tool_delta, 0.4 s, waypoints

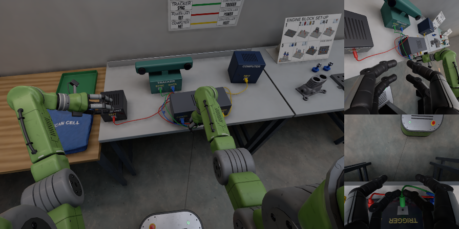R 142 772 459, 1 100 0, -99 1 -17, 59, tips 18 -38 147, 18 38 147, -18 9 144, -18 -9 144. L -265 547 427, 67 63 39, 73 -67 -16, 20, tips 18 18 147, 18 -18 146, -18 -18 147, -18 18 147. Base. Head -6 55. Camera 1667, 0 82 57, 100 0 0

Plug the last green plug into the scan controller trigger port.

R498501498500499500501t500500500i500500500m500484492r500516492 L501499501500500500501t500500500i500500500m500500500r500500500 B500500500 E500500
